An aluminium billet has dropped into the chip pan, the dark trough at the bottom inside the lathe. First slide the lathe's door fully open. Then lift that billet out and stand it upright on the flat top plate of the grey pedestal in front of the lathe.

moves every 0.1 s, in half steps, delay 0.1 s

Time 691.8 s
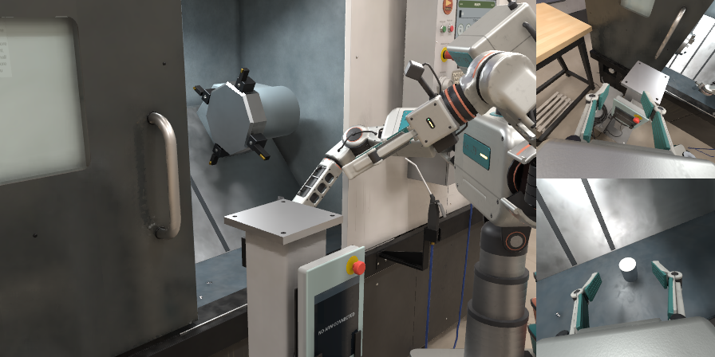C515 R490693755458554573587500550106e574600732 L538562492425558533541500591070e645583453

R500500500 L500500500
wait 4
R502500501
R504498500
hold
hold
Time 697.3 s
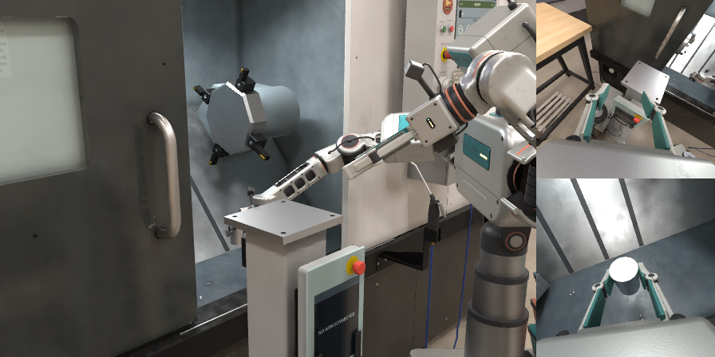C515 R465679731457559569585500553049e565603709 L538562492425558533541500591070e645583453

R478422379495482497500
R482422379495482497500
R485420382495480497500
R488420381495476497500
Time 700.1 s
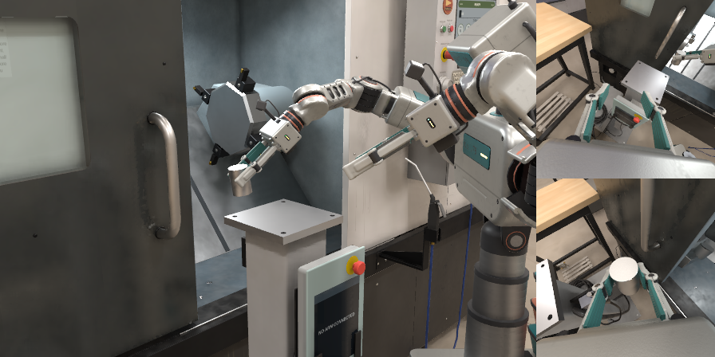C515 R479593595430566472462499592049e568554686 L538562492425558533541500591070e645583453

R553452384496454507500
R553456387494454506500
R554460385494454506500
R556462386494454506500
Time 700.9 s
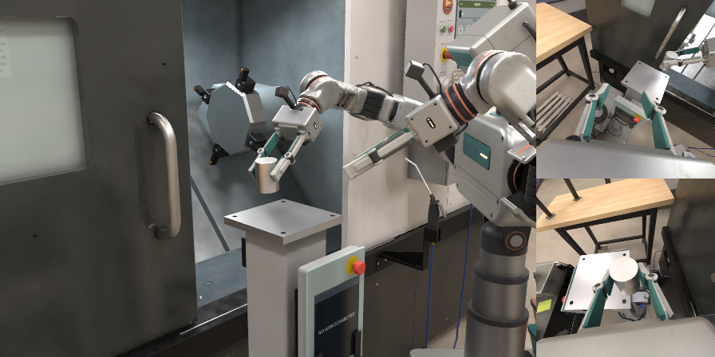C515 R497580556452560436420500560049e568558671 L538562492425558533541500591070e645583453

R553508406491464506500
R541526429492474505500
R524538458495484504500
R512542481
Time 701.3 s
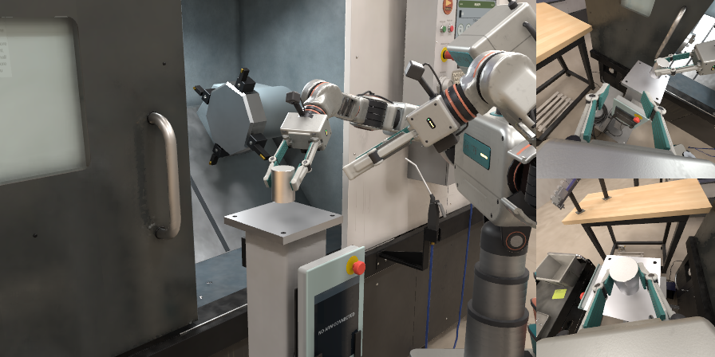C515 R505582540463555425410500544049e569564662 L538562491425558533541500591070e645583453

R503536495
R502530501
R502518501
hold
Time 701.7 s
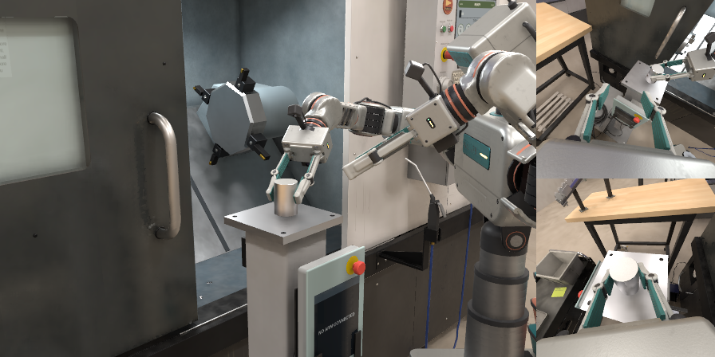C515 R506589539465554424409499542049e567569662 L538562491425558533541500591070e645583453

R502504501501500498500
hold
hold
hold
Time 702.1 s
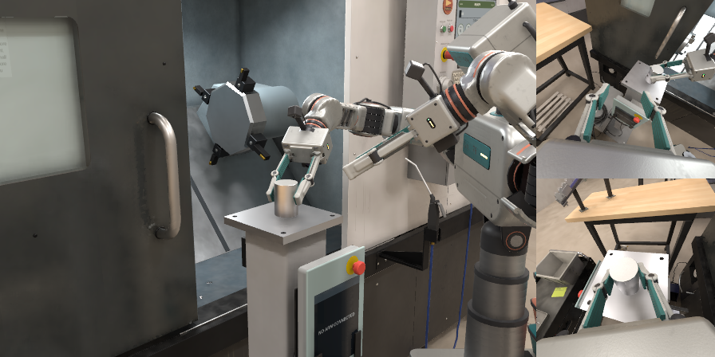C515 R506589539465554424409500542049e567569662 L538562492425558533541500591070e645583453

R500506500500500500525
hold
hold
hold
hold
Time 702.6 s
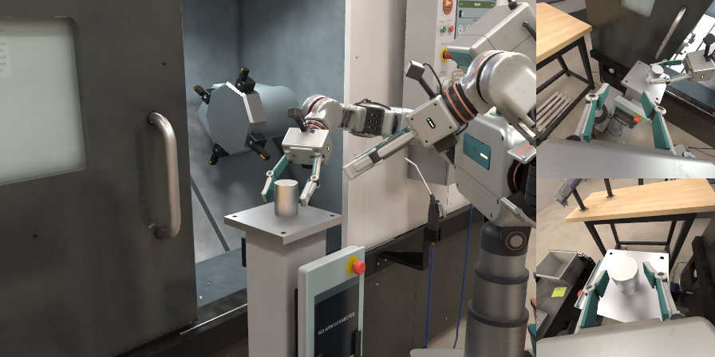C515 R506589539465554424409500542074e567570662 L538562492425558533541500591070e645583453

hold
R501494506500500500514
R506486513
R512468529500500500506
R521450544
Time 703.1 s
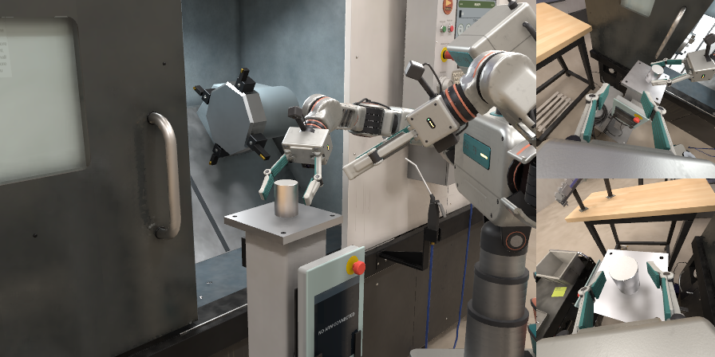C515 R506589539465554424409500542088e567569663 L538562491425558533541500591070e645583453

R528434560500500500504
R531424570
R534420574501500498503
R533420571
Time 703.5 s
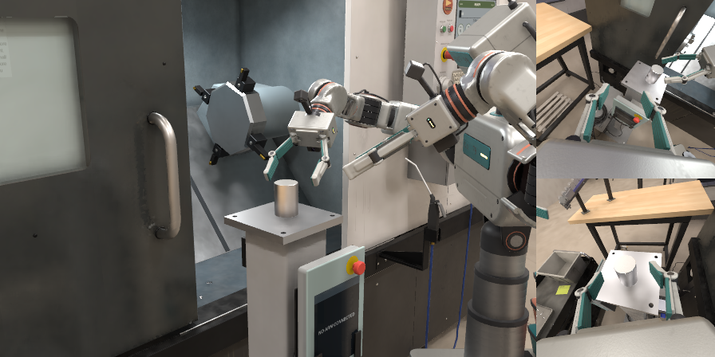C515 R510579548464554424409500542097e566563673 L538562492425558533541500591070e645583453

R530432562501498498505
R522448547
R514466530
R506482516
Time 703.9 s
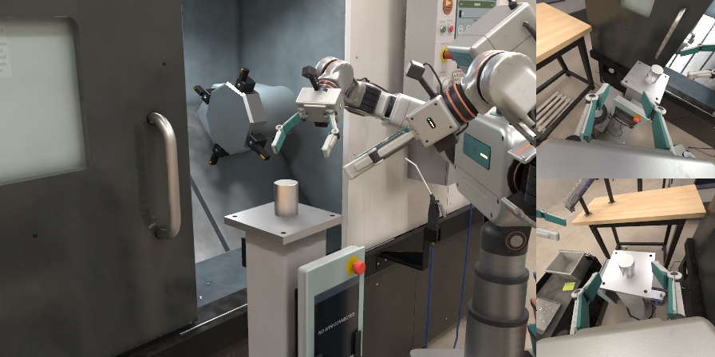C515 R514568558464554424409500542105e567556684 L538562492425558533541500591070e645583453

hold
hold
R500500500
hold
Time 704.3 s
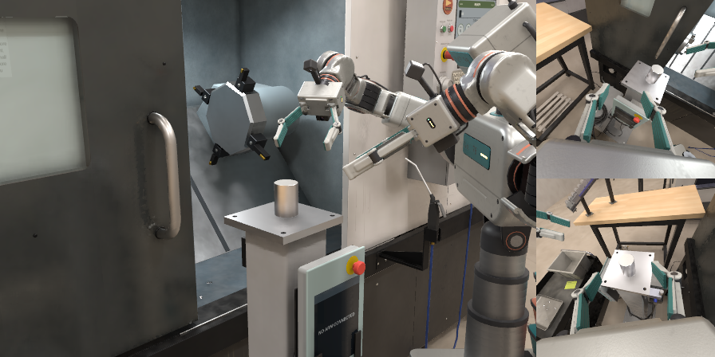C515 R516565561465554424409500541105e568555686 L538562492425558533541500591070e645583453

hold
hold
hold
hold
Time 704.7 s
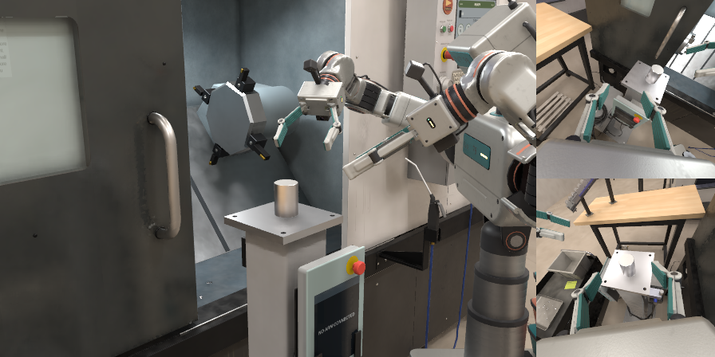C515 R516565561465554424409500541105e568555686 L538562492425558533541500591070e645583453

hold
hold
hold
hold
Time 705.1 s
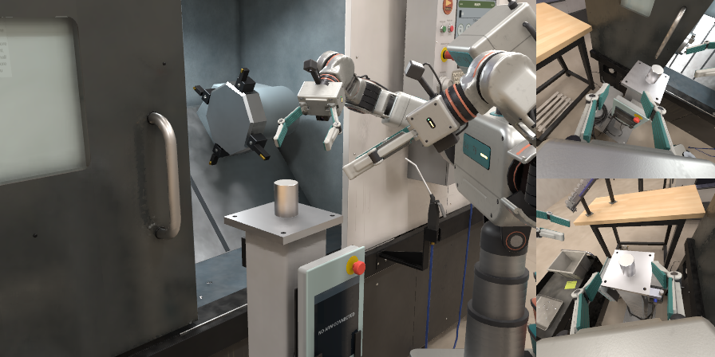C515 R516565561465554424409500541105e568555686 L538562492425558533541500591070e645583453

done
